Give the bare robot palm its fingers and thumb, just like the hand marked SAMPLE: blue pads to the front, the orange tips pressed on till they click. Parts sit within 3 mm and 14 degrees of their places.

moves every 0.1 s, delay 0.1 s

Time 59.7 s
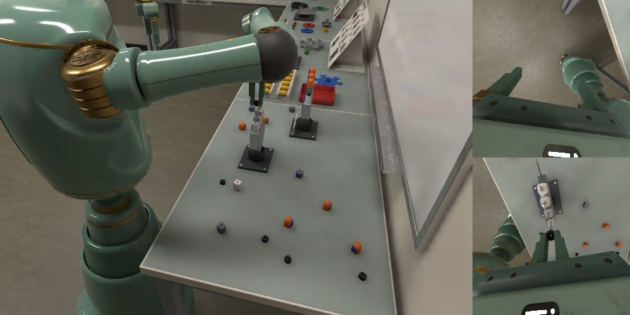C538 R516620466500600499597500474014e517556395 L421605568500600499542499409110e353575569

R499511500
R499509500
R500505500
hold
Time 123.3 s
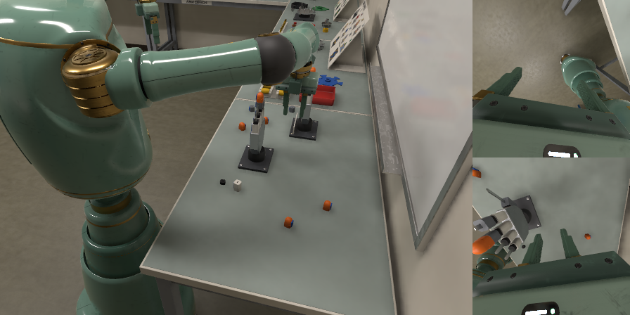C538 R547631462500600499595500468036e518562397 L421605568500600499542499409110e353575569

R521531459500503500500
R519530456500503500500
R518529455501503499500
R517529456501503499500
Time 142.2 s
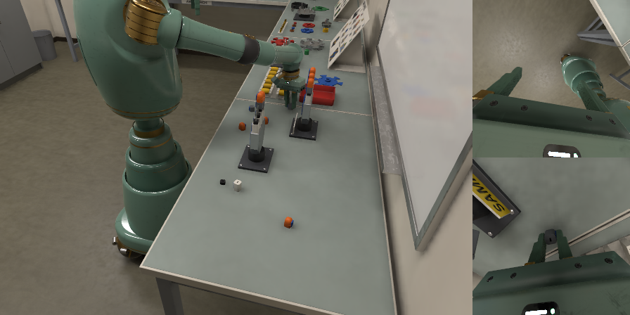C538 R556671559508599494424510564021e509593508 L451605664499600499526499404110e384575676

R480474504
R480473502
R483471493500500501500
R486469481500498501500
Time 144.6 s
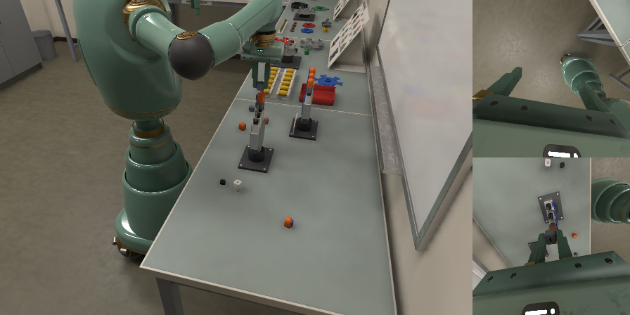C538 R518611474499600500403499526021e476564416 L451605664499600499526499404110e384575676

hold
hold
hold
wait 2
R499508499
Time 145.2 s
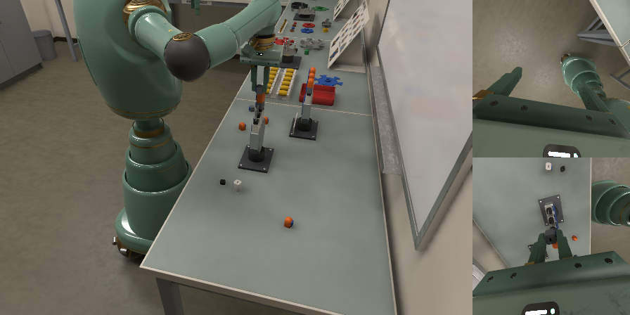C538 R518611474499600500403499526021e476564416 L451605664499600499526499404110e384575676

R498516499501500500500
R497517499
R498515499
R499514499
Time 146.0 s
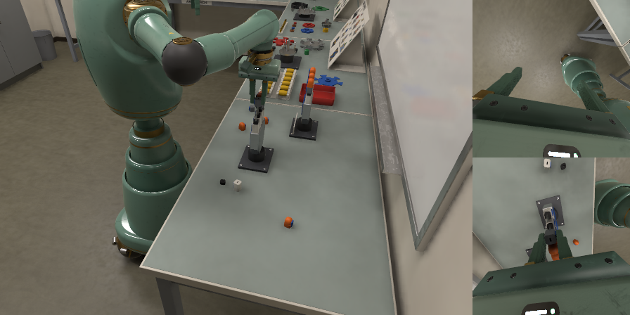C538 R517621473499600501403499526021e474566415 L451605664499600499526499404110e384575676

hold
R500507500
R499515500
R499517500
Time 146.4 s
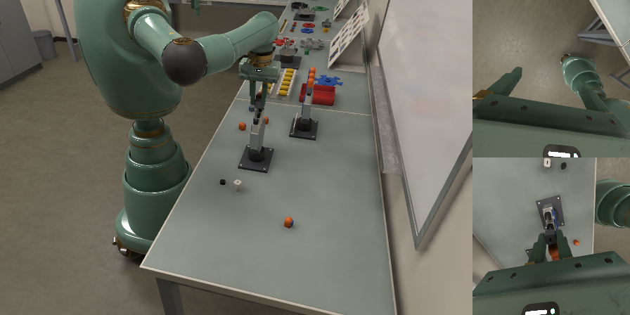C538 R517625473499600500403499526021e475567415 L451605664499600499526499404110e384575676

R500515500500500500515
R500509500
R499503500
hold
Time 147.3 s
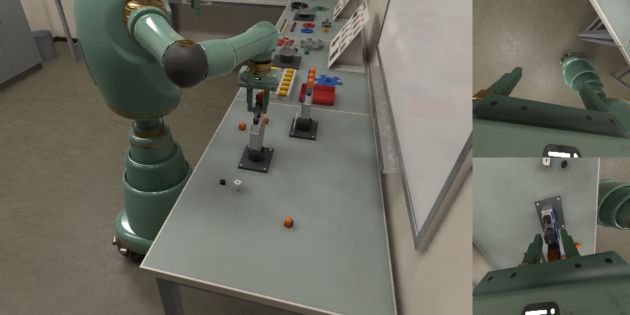C538 R517626473499600500403499526036e475567415 L451605664499600499526499404110e384575676

R501463494
R505472483500501500500
R509486470500502500500
R512502460500504500500
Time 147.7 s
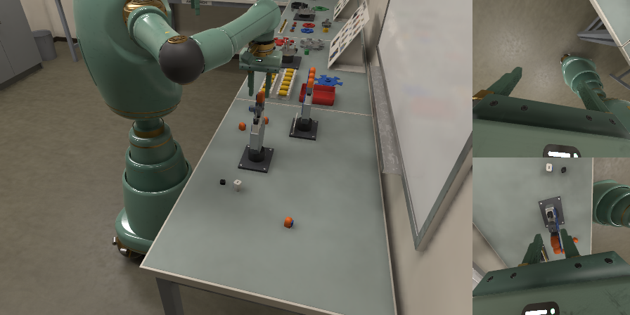C538 R518613469499600501404499527036e470565413 L451605664499600499526499404110e384575676

R513516456499504500500
R513525456499504500500
R512529457499505500500
R512531458499505500500
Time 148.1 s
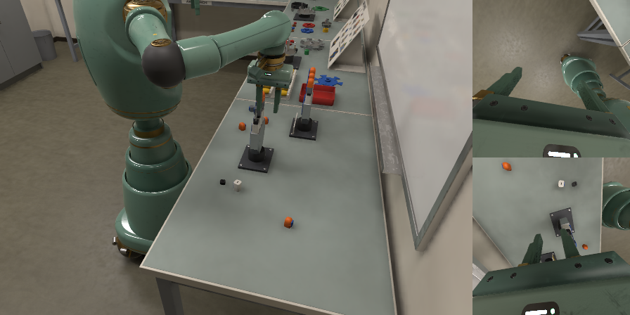C538 R524620450499600501405499532036e463566411 L451605664499600499526499404110e384575676

R512532459500504499500
R511533460500504499500
R511534461499505499500
R511535462499505499500
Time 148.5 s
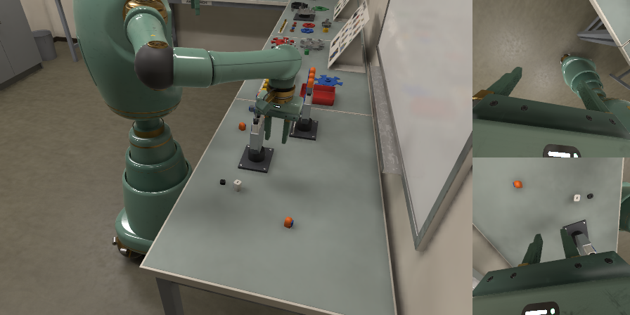C538 R529634433499600501408499538036e462567410 L451605664499600499526499404110e384575676

R511536462499504499500
R511536463499504499500
R511537463499505499500
R510538465500504499500
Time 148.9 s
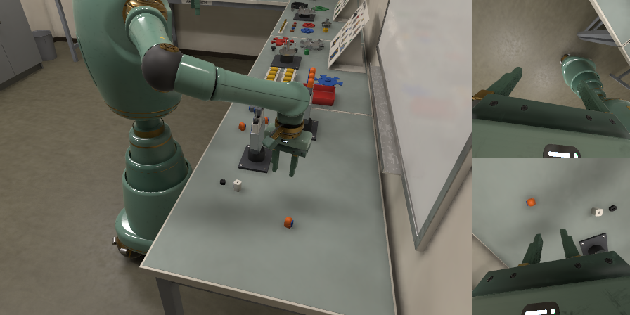C538 R533649417499600501410499544036e468569412 L451605664499600499526499404110e384575676

R509537467500503499500e524509509
R508530473499502499500
R507521480
R502512490499501500500
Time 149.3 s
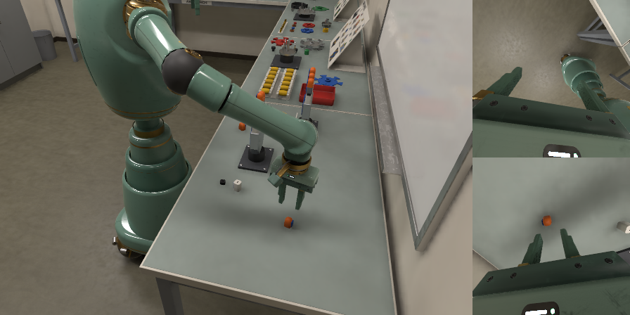C538 R537663404500600501412500548036e476573417 L451605664499600499526499404110e384575676

R501504497
hold
hold
hold
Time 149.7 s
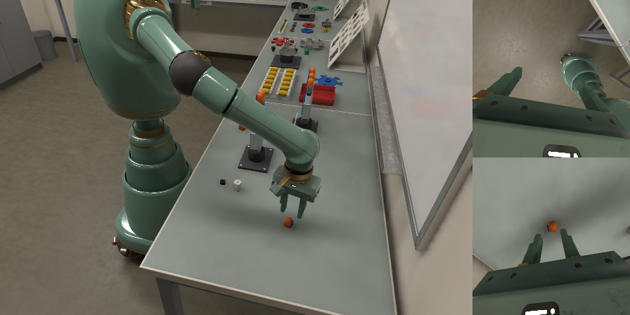C538 R538665403500600500413500549036e477574417 L451605664499600499526499404110e384575676

R498510500500501500500
R497520501
R498522501500501500500
R499519501
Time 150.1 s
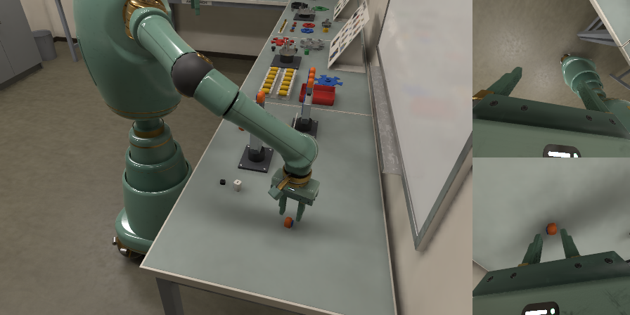C538 R537670403500600500413500549036e480576419 L451605664499600499526499404110e384575676

R499514500
R499510500
R499506500
R500502500
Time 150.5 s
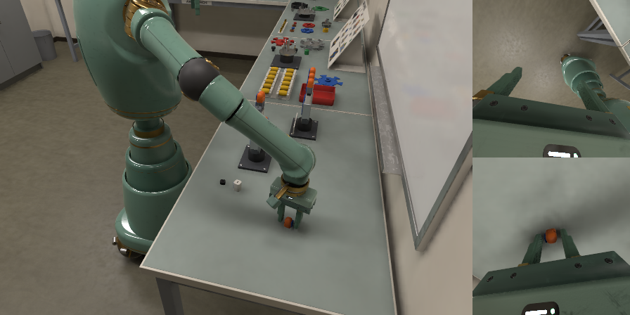C538 R537676403500600500413500550036e481579420 L451605664499600499526499404110e384575676

hold
R500499500500501500464
hold
hold
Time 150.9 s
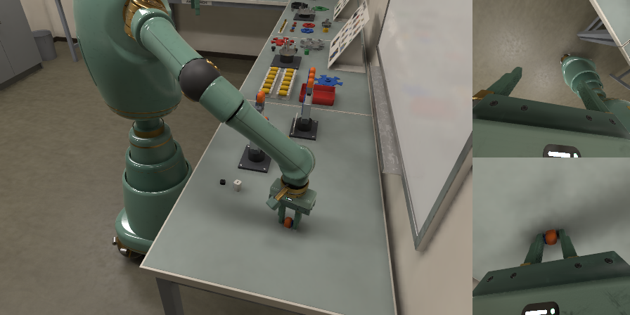C538 R537676403500600500414500550021e481579420 L451605664499600499526499404110e384575676

hold
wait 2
R500488502500498500500
R500476505500496500500
R500471511500491500500
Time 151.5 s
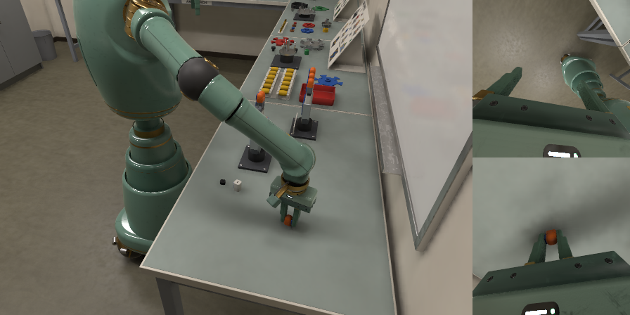C538 R537672404500600500412500548021e479576419 L451605664499600499526499404110e384575676

R500473515500485500500
R501478515500481500500
R501483513501480500500
R500486513501480500500
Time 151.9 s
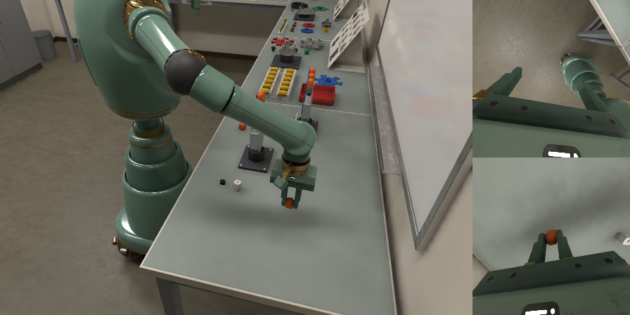C538 R537662410500600500403500524021e474572416 L451605664499600499526499404110e384575676

R500486513500481500500
R501486512500481500500
R501487512500481501500
R500487513500481500500
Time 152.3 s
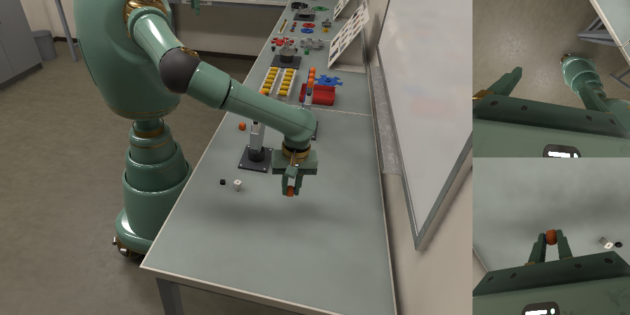C538 R537656415500600500400500495021e472570414 L451605664499600499526499404110e384575676

R500486513500481500500
R500486512500480500500
R500487512500480500500
R500487513500481500500
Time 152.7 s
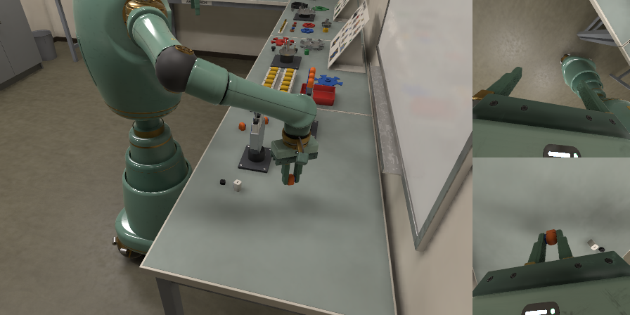C538 R538651421500600500406500467021e471569414 L451605664499600499526499404110e384575676

R500487513500481501500
R499487513500481501500
R499486513500481500500
R499486512500481500500
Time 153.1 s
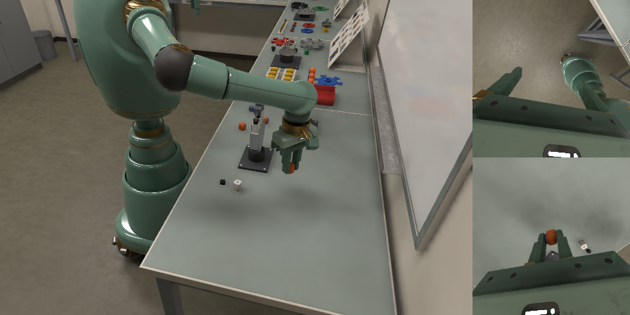C538 R537645426500600500419500441021e470569413 L451605664499600499526499404110e384575676

R498487512501481500500
R498487512500480500500
R498487513500480500500
R498486512500481501500
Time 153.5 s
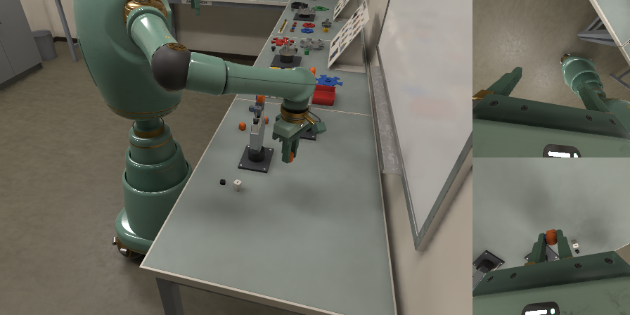C538 R537639432500600500440500420021e469568413 L451605664499600499526499404110e384575676

R497486512500481501500
R496487512500481500500
R496487512500481500500
R496486512500481500500
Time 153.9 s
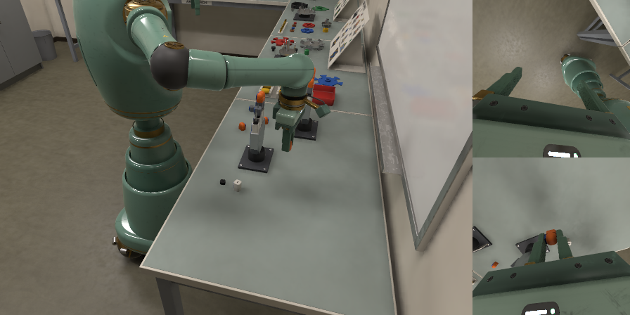C538 R535634437500600500464500407021e469567413 L451605664499600499526499404110e384575676

R496486512500481500500
R496487511500481501500
R495487511500481501500
R495487512500480500500
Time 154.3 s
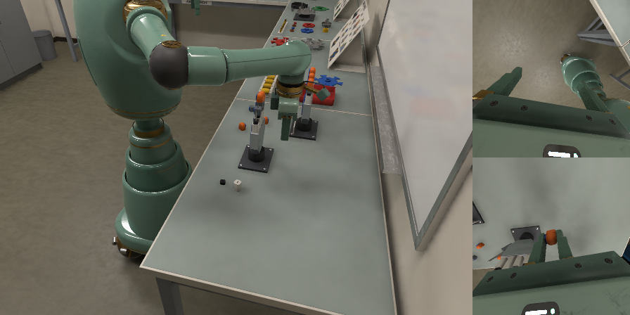C538 R534628442499600500493500400021e469567413 L451605664499600499526499404110e384575676

R494487511500480500500
R494486511500481501500
R494486511500481501500
R494487511500481500500
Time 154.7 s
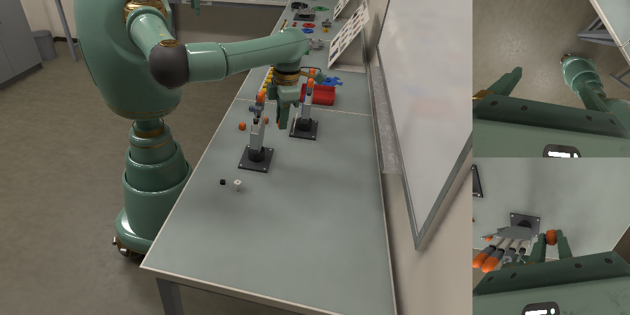C538 R531622447499600499522500402021e468566413 L451605664499600499526499404110e384575676

R494487511500481500500
R493487511500481500500
R493487511500481501500
R493487511500481501500
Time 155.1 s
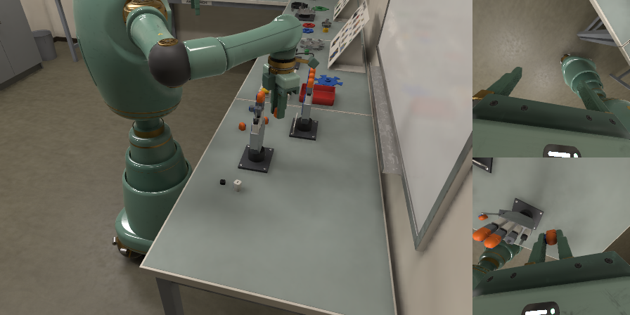C538 R528617451500600499548499413021e468566413 L451605664499600499526499404110e384575676

R492488511500480500500
R492489512500480500500
R492489513500481501500
R493490513500481501500
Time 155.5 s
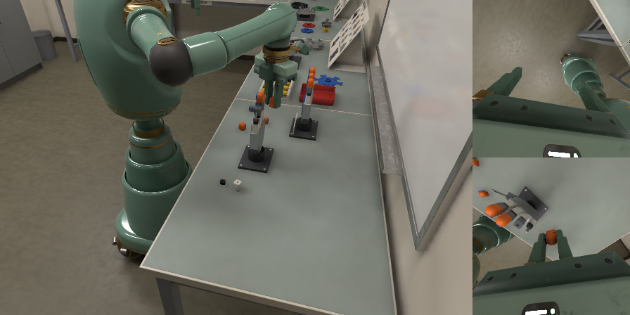C538 R525612456500600499572499430021e469565413 L451605664499600499526499404110e384575676

R492491514500481500500
R492493515500481500500
R492494516500481500500
R491497519500481501500
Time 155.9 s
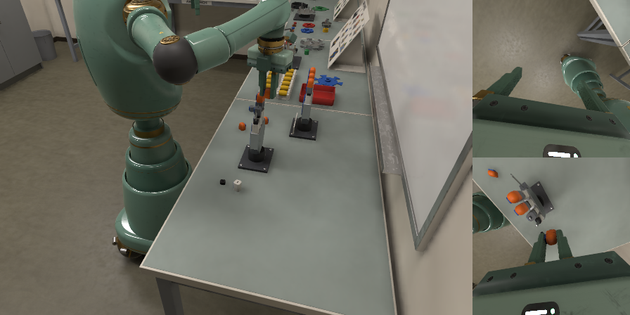C538 R522609463500600498589499454021e471565414 L451605664499600499526499404110e384575676

R490500521500481501500e508495504 Le500500501
R490507523501486500500e509496504
R492510521501491500500e509498504
R495509513e506500503
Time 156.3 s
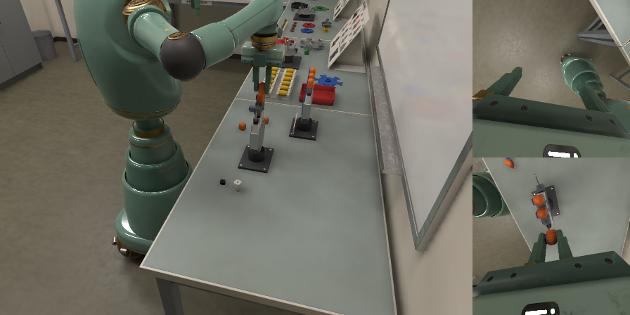C538 R518611472500600499596500474021e475563416 L451605664499600499526499404110e384575676

hold
R499500500
hold
hold
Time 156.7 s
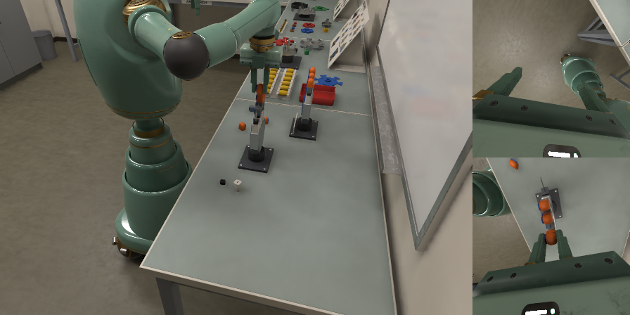C538 R518612473500600499597500474021e476563416 L451605664499600499526499404110e384575676

hold
hold
R499508499
R498517499
R498519499
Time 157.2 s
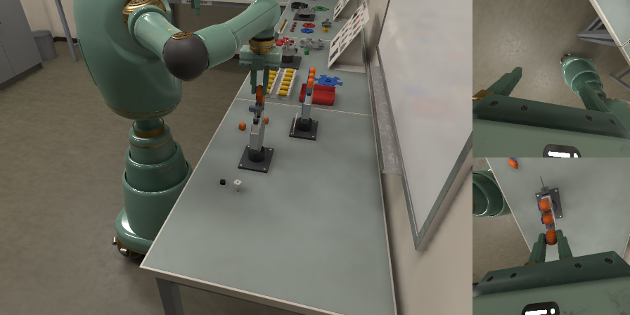C538 R517616473499600499597500474021e475564416 L451605664499600499526499404110e384575676

R498517499
R499514500
R499512500
R500507500501500500500
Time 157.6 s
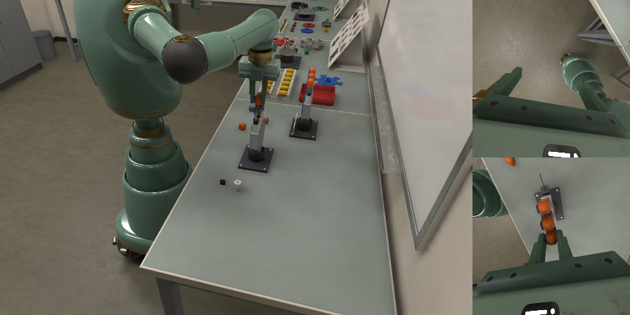C538 R517622473499600499597500474021e475565415 L451605664499600499526499404110e384575676

R500502500
hold
hold
R500502500
R500505500
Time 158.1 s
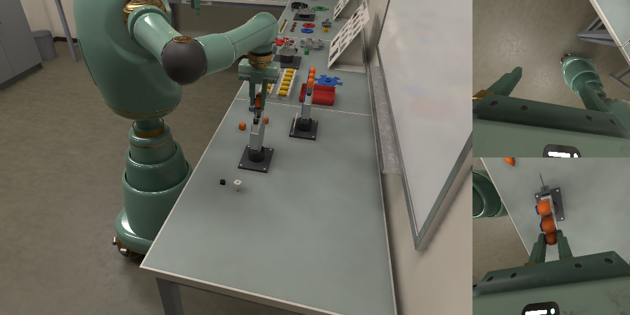C538 R517623473500600500597500474021e474566415 L451605664499600499526499404110e384575676

R500506500
R500505500
R499504500
hold
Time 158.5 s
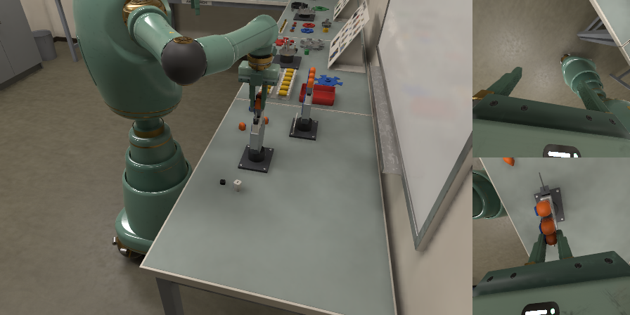C538 R517624473500600500597500474021e474566415 L451605664499600499526499404110e384575676

hold
R499502500
R500501500
R500500500
R500499500
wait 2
R500499500499500500515
hold
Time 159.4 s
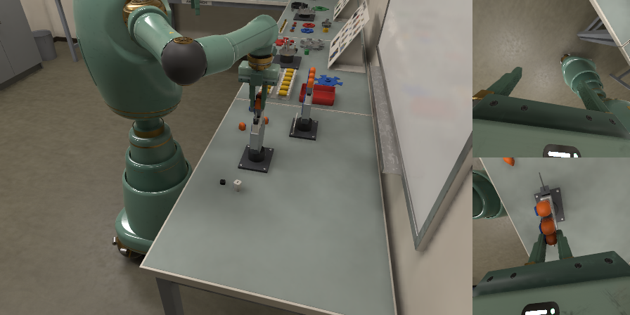C538 R517624473500600500597500474021e474566415 L451605664499600499526499404110e384575676

hold
hold
R499495500
R499488500
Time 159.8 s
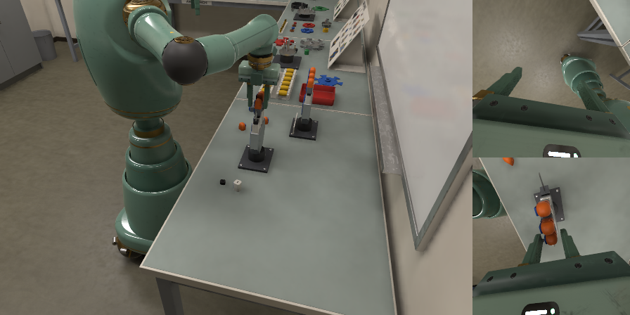C538 R517624473500600499597500474036e475566415 L451605664499600499526499404110e384575676

R500479500
R500470499
R500469499
R500475500
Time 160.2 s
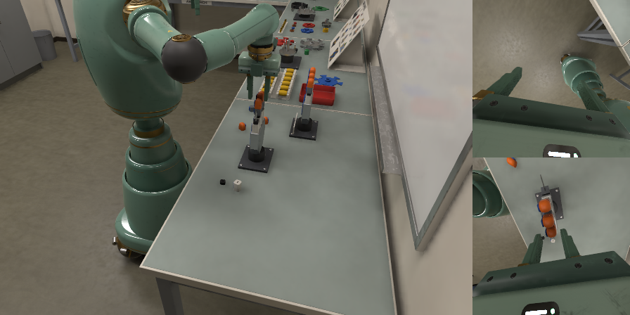C538 R517614473500600499597500474036e475564415 L451605664499600499526499404110e384575676

R500484500
hold
hold
R499500500
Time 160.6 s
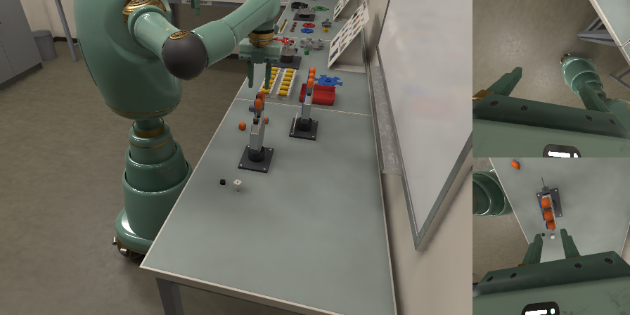C538 R517608473500600499597500474036e475563416 L451605664499600499526499404110e384575676

hold
B499500496
B497501484
B495503467
B492504451
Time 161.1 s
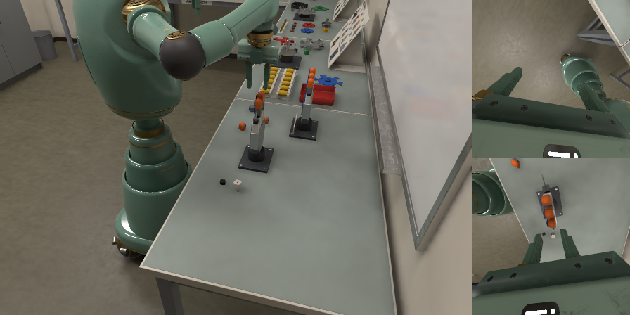C538 R514608470499600499596500471036e468563413 L454605663499600499523499403110e390575678

B490504440
B489504434
B489505434
B490505439
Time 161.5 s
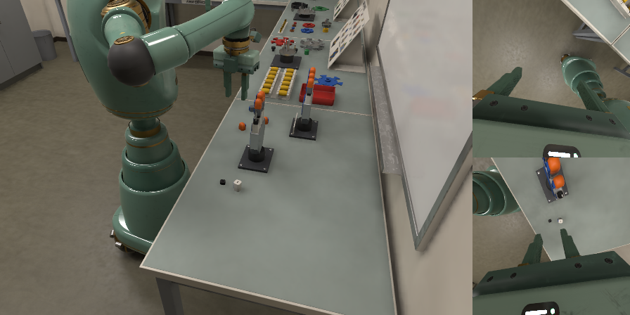C538 R495608453499600499589500455036e438563405 L471605653499600499505499400110e411575680

B492504449
B494502464
B497501481
hold
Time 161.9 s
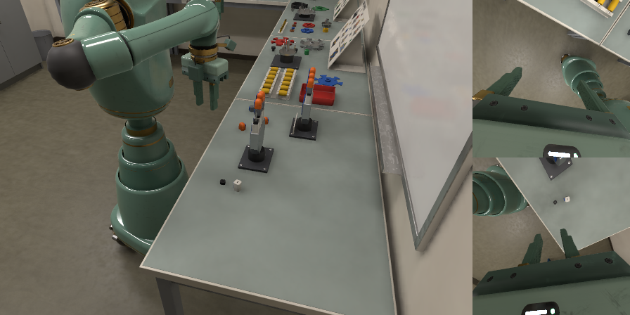C538 R479608443499600500582500443036e420563403 L482605645499600499492499400110e424575679

hold
hold
hold
hold
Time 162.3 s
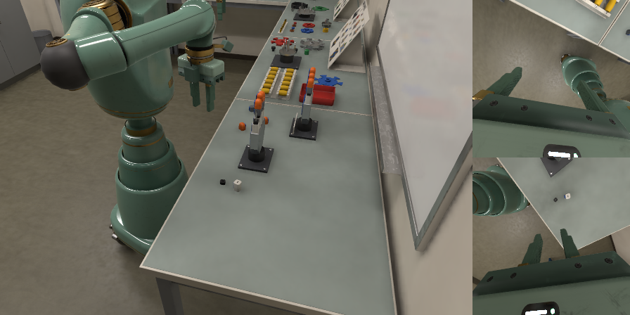C538 R479608443499600499582500443036e420563403 L482605645499600499492499400110e424575679

hold
R505511500
R511524499
R518537497
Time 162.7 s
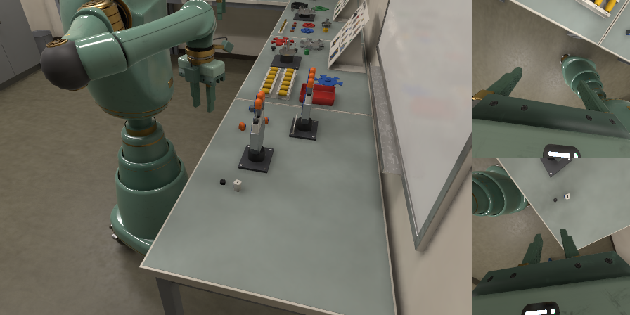C538 R480612443499600499582500443036e422564404 L482605645499600499492499400110e424575679

R523545496501499499500
R524550496
R524551497
R523552497
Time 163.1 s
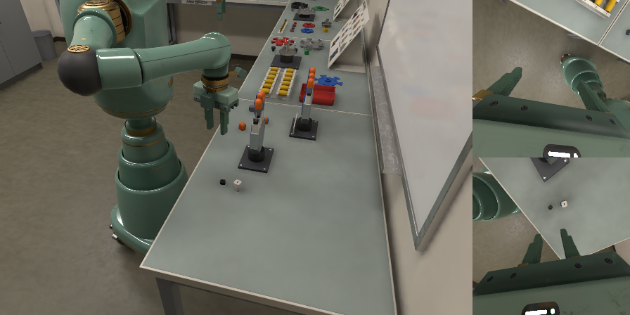C538 R490631441499600500583501444036e430568405 L482605645499600499492499400110e424575679

R523552497500499499500
R522552496
R520550497500499498500e522516510
R515542498
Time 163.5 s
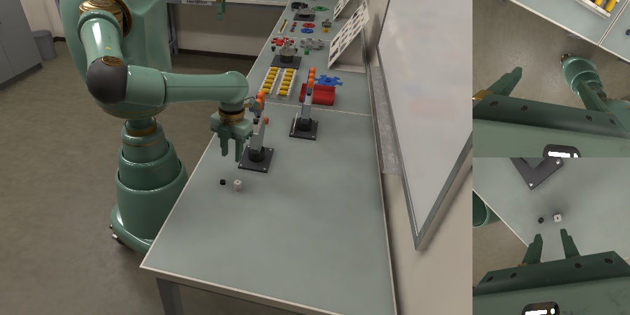C538 R500654440499600500583501444036e441576409 L482605645499600499492499400110e424575679

R509530499
R504517499
hold
hold
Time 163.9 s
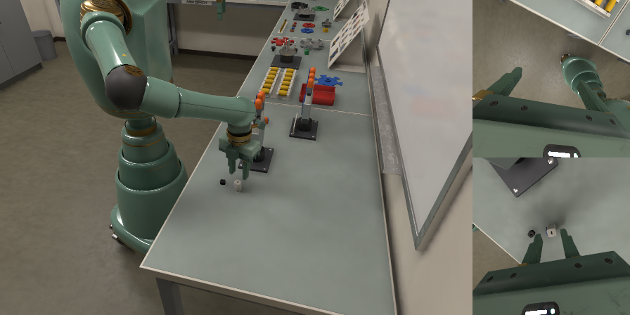C538 R503665439500600500583500445036e444579411 L482605645499600499492499400110e424575679

hold
hold
R498508499
R495516497501501500500
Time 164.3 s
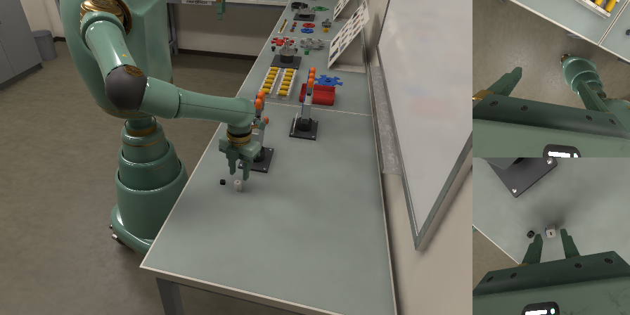C538 R503666439500600500583499445036e444580411 L482605645499600499492499400110e424575679

R495518497
R497515498500501500500
R498512500
R500509500
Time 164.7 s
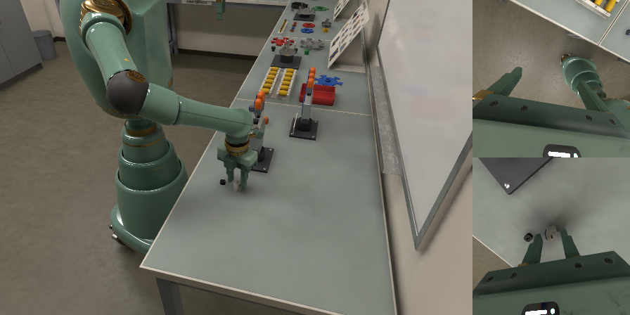C538 R501673438500600500582500443036e444583412 L482605645499600499492499400110e424575679

R500505500
hold
hold
R500499500500500500464
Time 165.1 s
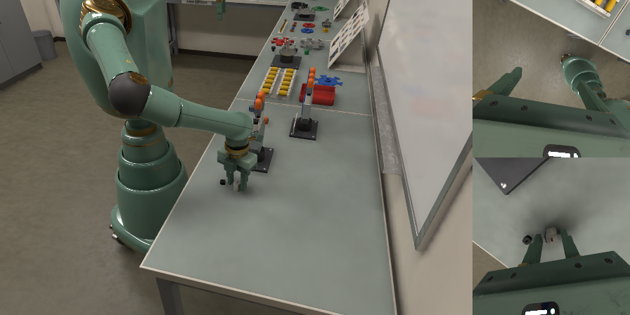C538 R501674438500600500583500444036e444583412 L482605645499600499492499400110e424575679

hold
hold
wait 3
R500489500
R500476500
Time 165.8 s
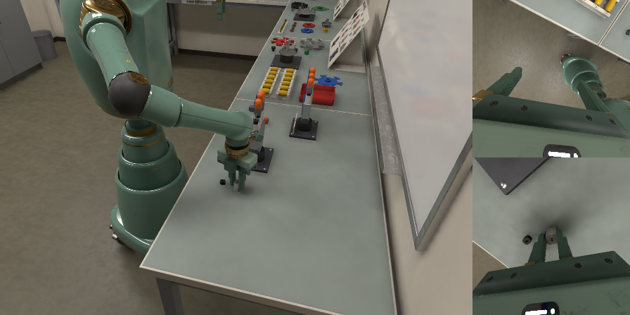C538 R501674438500600500583500444021e444583412 L482605645499600499492499400110e424575679

R501462500499499501500
R503453501497498502500
R506448504495497504500
R509448506494496505500
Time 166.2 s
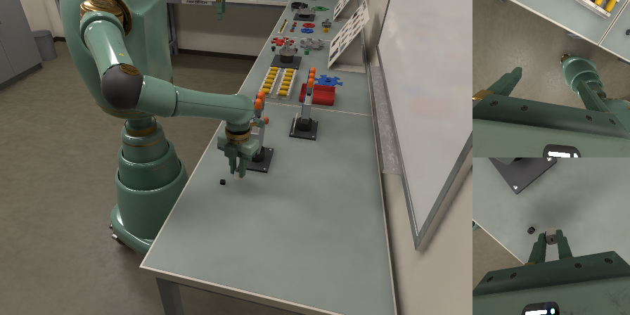C538 R502657438499600497584499445021e443575410 L482605645499600499492499400110e424575679

R515451509493496505500
R520454513493496504500
R527460518493496504500
R533466522493496504500
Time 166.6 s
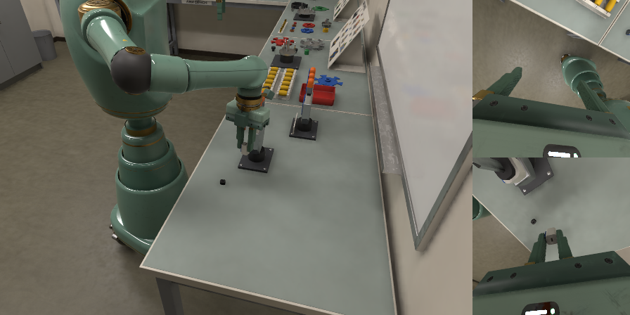C538 R510636443493599488587500450021e454567416 L482605645499600499492499400110e424575679

R538475525493496504500
R540482528493495503500
R539487531492495503500
R536489534492496502500
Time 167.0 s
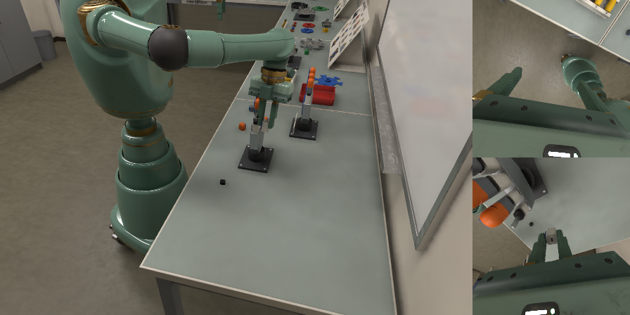C538 R526626454488597478590501456021e473561434 L482605645499600499492499400110e424575679

R530490539493496502500
R525490543493495502500
R517489547493495502500
R508489549493495502500
